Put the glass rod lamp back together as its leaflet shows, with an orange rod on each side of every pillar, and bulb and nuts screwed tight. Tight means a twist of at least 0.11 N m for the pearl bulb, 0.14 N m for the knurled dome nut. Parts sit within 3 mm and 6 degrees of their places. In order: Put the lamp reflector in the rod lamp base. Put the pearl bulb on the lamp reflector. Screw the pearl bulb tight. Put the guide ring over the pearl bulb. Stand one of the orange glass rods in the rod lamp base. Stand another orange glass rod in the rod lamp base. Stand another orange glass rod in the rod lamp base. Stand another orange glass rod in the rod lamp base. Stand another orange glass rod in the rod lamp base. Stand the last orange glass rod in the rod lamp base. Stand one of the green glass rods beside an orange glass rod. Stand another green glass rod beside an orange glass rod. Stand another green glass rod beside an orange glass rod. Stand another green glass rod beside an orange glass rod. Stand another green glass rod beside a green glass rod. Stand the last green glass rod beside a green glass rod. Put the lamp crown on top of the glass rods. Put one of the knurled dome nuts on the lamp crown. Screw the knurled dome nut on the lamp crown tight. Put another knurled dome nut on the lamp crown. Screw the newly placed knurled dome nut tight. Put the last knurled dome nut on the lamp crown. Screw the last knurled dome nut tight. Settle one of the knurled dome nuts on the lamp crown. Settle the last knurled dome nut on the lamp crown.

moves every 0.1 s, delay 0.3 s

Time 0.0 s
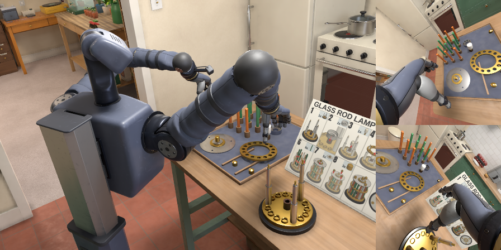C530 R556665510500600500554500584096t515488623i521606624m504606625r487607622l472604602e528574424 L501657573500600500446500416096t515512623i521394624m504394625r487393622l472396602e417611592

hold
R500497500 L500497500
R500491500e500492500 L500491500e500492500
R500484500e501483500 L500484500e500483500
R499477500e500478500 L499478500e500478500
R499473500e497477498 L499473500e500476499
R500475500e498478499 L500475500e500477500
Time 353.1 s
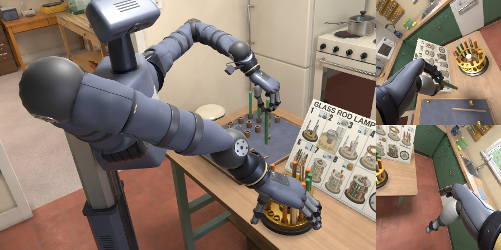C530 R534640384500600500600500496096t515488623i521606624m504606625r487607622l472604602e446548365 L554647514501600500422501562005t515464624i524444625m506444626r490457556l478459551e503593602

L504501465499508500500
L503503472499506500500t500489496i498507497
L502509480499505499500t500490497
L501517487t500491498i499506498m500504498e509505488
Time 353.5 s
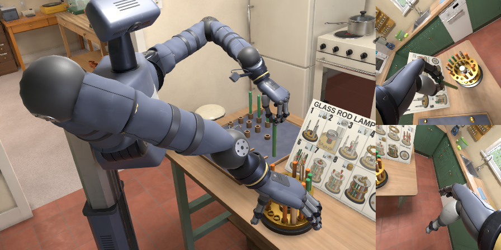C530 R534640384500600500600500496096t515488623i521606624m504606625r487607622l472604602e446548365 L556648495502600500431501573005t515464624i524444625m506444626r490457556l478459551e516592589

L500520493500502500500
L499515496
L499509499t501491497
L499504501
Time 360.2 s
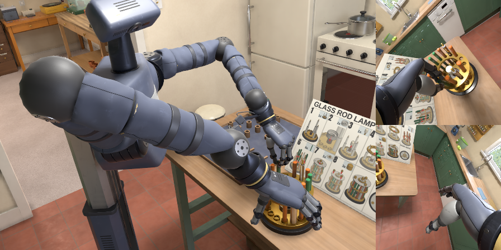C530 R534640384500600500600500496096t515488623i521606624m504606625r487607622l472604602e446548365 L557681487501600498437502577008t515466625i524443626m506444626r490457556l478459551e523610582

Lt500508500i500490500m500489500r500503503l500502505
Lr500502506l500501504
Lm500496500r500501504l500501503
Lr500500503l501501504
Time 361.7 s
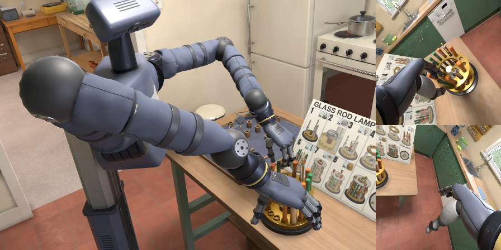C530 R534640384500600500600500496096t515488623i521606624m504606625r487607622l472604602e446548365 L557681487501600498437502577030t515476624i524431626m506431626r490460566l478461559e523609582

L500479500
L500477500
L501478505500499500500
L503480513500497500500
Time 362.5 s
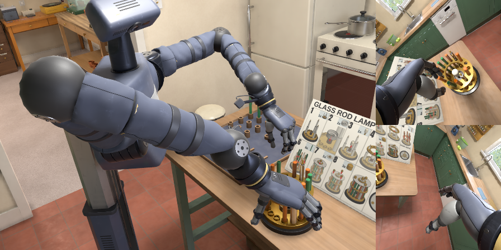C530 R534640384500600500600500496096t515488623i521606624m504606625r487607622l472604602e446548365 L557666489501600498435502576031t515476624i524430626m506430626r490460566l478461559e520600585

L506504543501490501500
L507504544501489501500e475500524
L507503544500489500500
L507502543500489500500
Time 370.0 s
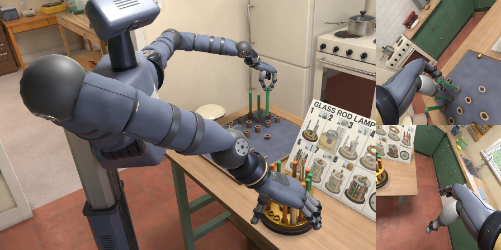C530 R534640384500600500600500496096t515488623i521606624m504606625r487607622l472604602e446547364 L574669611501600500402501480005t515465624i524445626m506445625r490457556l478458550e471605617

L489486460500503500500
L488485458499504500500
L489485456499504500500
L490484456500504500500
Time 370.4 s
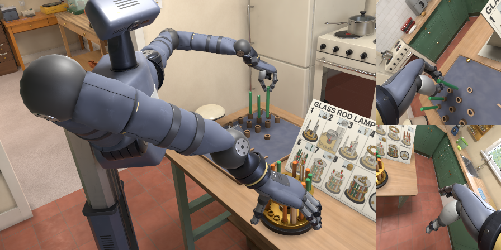C530 R534640384500600500600500496096t515488623i521606624m504606625r487607622l472604602e446547364 L570663595502600501401502484005t515465624i524445626m506445625r490457555l478458550e470605617

L491483455500504501500
L492482455500503500500e515492496
Re498502502 L492483456500503500500
L491484457500504500500e519490493
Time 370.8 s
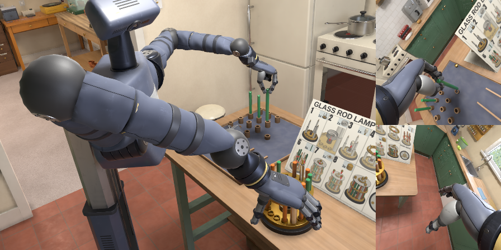C530 R534640384500600500600500496096t515488623i521606624m504606625r487607622l472604602e446547364 L566656576502600500400502490005t515465624i524445626m506445625r490457555l478458550e472604617

Re498503502 L490486457500504500500
L491485456499504500500e524486490
Re499503500 L490488456500504501500
L491485456500504500500e528485485
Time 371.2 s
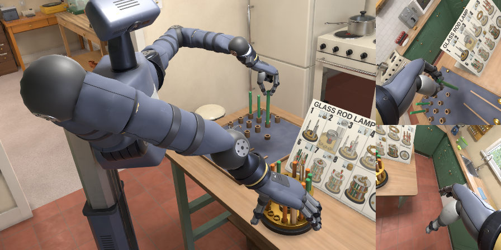C530 R534640384500600500600500496096t515488623i521606624m504606625r487607622l472604602e446547364 L563649557503600500400503495005t515465624i524445626m506445625r490457555l478458550e481600614

L491486455500504500500
L492484455500504500500
L492485455500504500500
L492485457499503500500e528483475
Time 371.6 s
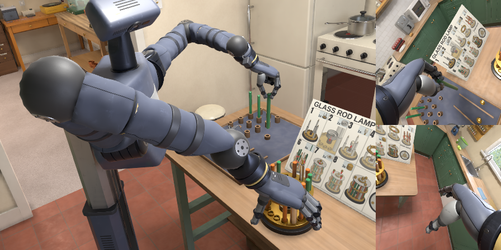C530 R534640384500600500600500496096t515488623i521606624m504606625r487607622l472604602e446548364 L560644540503600500400503501005t515465624i524445625m506445625r490457555l478458550e490596610

L491487458499503500500
L489489458500504500500
L489490455500504500500
L490492454500504500500
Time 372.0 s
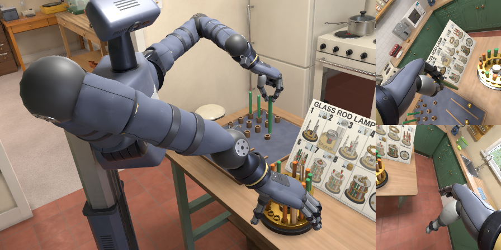C530 R534641384500600500600500496096t515488623i521606624m504606625r487607622l472604602e446548364 L556637518503600500400503506005t515465624i524445625m506445625r490457555l478458550e506588598

L491494454500504499500e525485461
L491495454500503499500
L491497455499503500500
L490499456499504500500
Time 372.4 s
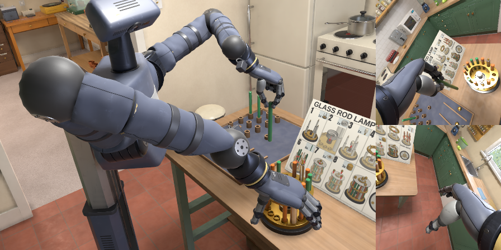C530 R534640384500600500600500496096t515488623i521606624m504606625r487607622l472604602e446548364 L552633498503600500401503512005t515465624i524445625m506445625r490457555l478458550e518581582

L489499457
L490500461500503500500
L493502467500503500500
L495507475499502499500
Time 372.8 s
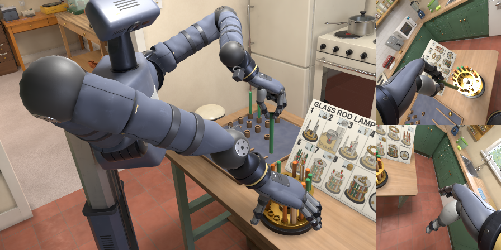C530 R534640384500600500600500496096t515488623i521606624m504606625r487607622l472604602e446548364 L549633481504600500401504517005t515465624i524445625m506445625r490457555l478458550e525579569

L496515482
L497522489500501500500
L499525496
L499526500
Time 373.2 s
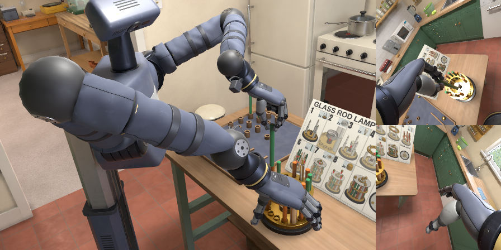C530 R534640384500600500600500496096t515488623i521606624m504606625r487607622l472604602e446548364 L546636466504600499402504520005t515465624i524445625m506445625r490457555l478458550e531579552

L499526500
L499526500
L499525500
L499521500
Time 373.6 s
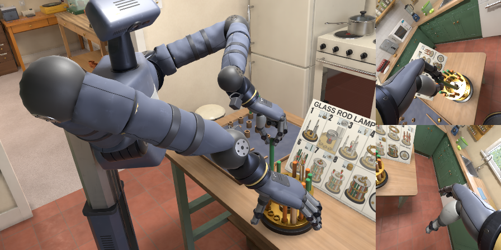C530 R534640384500600500600500496096t515488623i521606624m504606625r487607622l472604602e446548364 L546647465504600499402504520005t515465624i524445625m506445625r490457555l478458550e533585549

L499516500
L499510501
hold
hold
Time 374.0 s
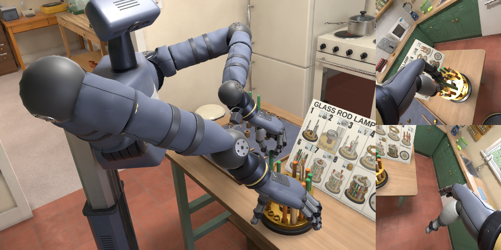C530 R534640384500600500600500496096t515488623i521606624m504606625r487607622l472604602e446548364 L545657465504600500402504520005t515465624i524445625m506445625r490457555l478458550e535590548

hold
hold
hold
hold
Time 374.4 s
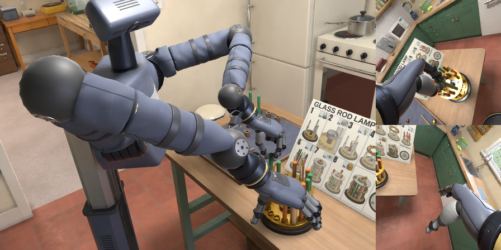C530 R534640384500600500600500496096t515488623i521606624m504606625r487607622l472604602e446548364 L545658465504600499402504520005t515465624i524445625m506445625r490457555l478458550e535591548

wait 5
L501502500
L501504500
L501505500
L501504500
L500504501e500499499
L499504501
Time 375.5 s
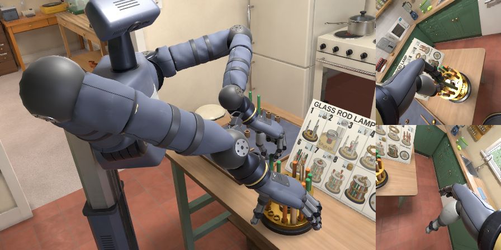C530 R534640384500600500600500496096t515488623i521606624m504606625r487607622l472604602e446548364 L546659465504600499402504520005t515465624i524445625m506445625r490457555l478458550e535591548

L499504500
L499505500
L500505500
L500505499
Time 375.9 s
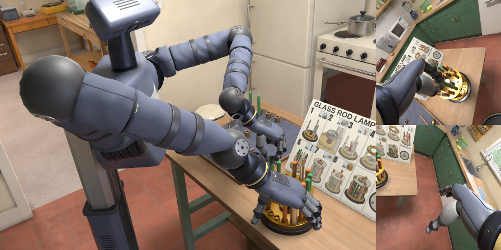C530 R534640384500600500600500496096t515488623i521606624m504606625r487607622l472604602e446548364 L546661465504600499402504520005t515465624i524445625m506445625r490457555l478458550e535592548

hold
L500501500
hold
hold
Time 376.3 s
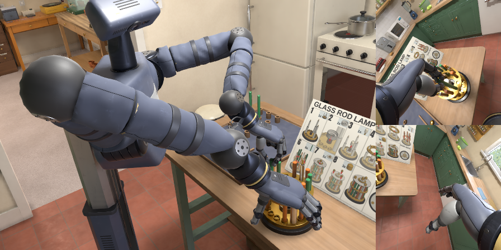C530 R534640384500600500600500496096t515488623i521606624m504606625r487607622l472604602e446548364 L546663465504600499402504520005t515465624i524445625m506445625r490457555l478458550e535593547

hold
hold
L500505500
L500511500
L500514500
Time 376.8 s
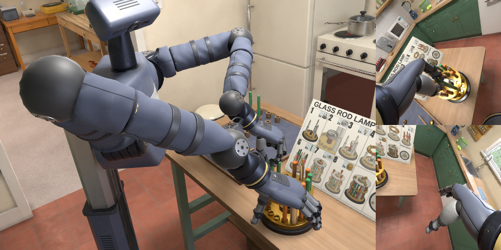C530 R534640384500600500600500496096t515488623i521606624m504606625r487607622l472604602e446548364 L546663465504600499402504520005t515465624i524445625m506445625r490457555l478458550e535593547

L501514500
L500515501
L500515501
L499516501
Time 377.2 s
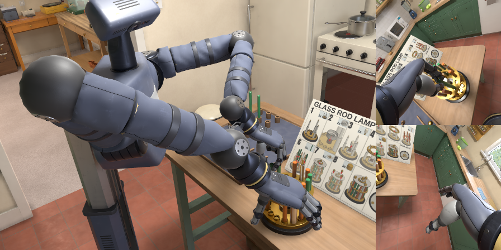C530 R534640384500600500600500496096t515488623i521606624m504606625r487607622l472604602e446548364 L546669465504600499402504520005t515465624i524445625m506445625r490457555l478458550e536597546

L499516501
L499513501
L499510501
hold
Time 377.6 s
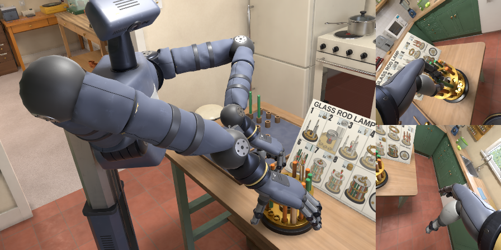C530 R534640384500600500600500496096t515488623i521606624m504606625r487607622l472604602e446548364 L546676465504600500402504520005t515465624i524445625m506445625r490457555l478458550e536601545

Lt500489496i499505498m500507496
hold
hold
L500500500
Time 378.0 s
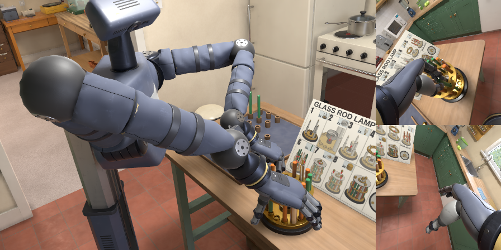C530 R534640384500600500600500496096t515488623i521606624m504606625r487607622l472604602e446548364 L546678466504600499402504520005t515465624i524445625m506445625r490457555l478458550e536603545

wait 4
L499500500
hold
hold
hold
L500501500
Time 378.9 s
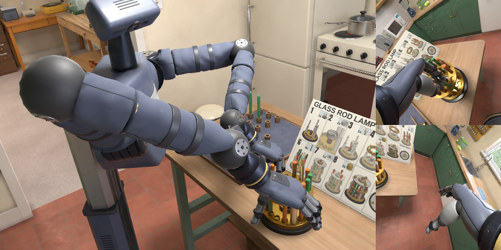C530 R534640384500600500600500496096t515488623i521606624m504606625r487607622l472604602e446548364 L545679466504600499402504520005t515465624i524446625m507445625r490457555l478458550e536603545

L501503499
L501503499
L500503499
L500503500
L500504500
L500504500
